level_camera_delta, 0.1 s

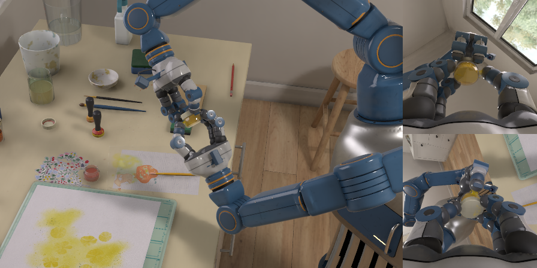R 8 877 1173, 48 67 -57, -49 74 46, 25, tips 0 -24 115, 14 24 117, -20 23 116. L 23 903 1150, -48 -67 57, -82 11 -56, 36, tips 0 30 115, 15 -31 118, -21 -28 117. Camera 1142, 3 63 78, 100 -5 0

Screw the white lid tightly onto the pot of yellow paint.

R499498502491489509485t501513494i492487493m509490495 L500500500500500500525t500512500i500486499m504488500
